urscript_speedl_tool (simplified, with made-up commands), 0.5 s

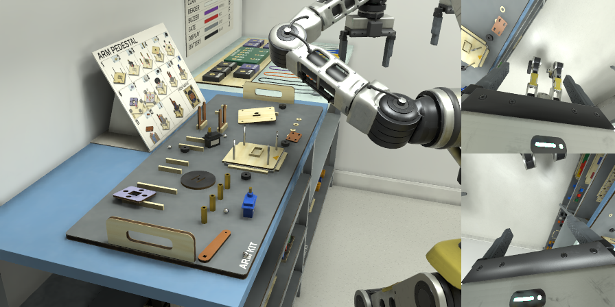R 607 295 1304, 0 100 0, -99 0 -15, 110. L 354 346 1249, 0 100 0, 99 0 15, 110. Base. Camera 588, 0 44 90, 100 -1 0

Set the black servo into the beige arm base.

right: speedl(in_tool([0.000, 0.000, 0.000, 0.00, 0.00, 0.00]), a=5)
right: rq_move(0)
left: speedl(in_tool([-0.001, -0.001, 0.000, 0.00, 0.00, 0.00]), a=5)
left: rq_move(0)
set_base([0.077, 0.010, 0.601])
